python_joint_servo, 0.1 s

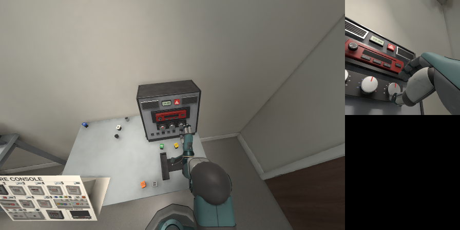R joints -99 61 108 -100 24, -67 634 172, -39 89 -24, 27 35 90, 44, tips 15 17 125, 21 76 125, 4 76 126. Torso joints 598. Base. Head 99 51. Camera -71 249 784, -9 62 -78, 99 15 0
arm.servo_j([-1.726, 1.057, 1.892, -1.737, 0.416])
arm.gripper.move(0.044)
arm.move_thumb(0.015, 0.017, 0.125)
arm.move_index(0.021, 0.076, 0.125)
arm.move_middle(0.004, 0.076, 0.126)
torso.move(0.598)
base.move(0.000, 0.000, 0.000)
head.move(1.720, 0.892)

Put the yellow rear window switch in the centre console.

arm.servo_j([-1.705, 1.012, 1.957, -1.713, 0.425])
arm.gripper.move(0.040)
arm.move_thumb(0.015, 0.019, 0.124)
arm.move_index(0.021, 0.075, 0.125)
arm.move_middle(0.004, 0.075, 0.126)
